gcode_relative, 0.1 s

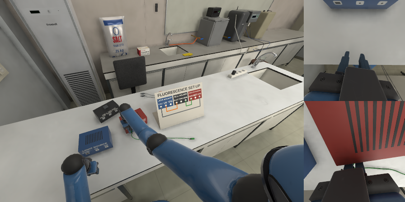R 603 43 48, -7 -4 -100, 36 -93 1, 11. L 359 260 84, 15 2 -99, 0 -100 -2, 31. Base. Head -11 43. Camera 107 -18 801, 71 -14 -69, -20 -98 0

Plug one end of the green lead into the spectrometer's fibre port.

T1 G91 G1 X1.3 Y0.9 Z0.1 A0.0 B0.0 C0.0 S0.0
